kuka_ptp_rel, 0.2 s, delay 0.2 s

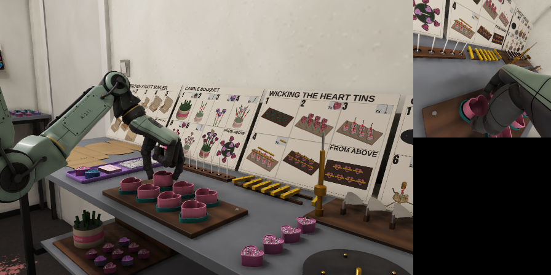R joints -15 5 118 -35 -103 52, 537 10 54, 0 0 -100, 61 -79 0, 30, tips 19 21 149, 19 88 150, 8 54 76, -13 51 67. Torso joints 670. Base. Camera -26 -736 329, 68 71 -19, 72 -70 0

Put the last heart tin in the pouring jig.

PTP_REL {A1 -0.08, A2 -0.21, A3 -0.52, A4 0.06, A5 0.56, A6 0.47}
GRIP(15.4)
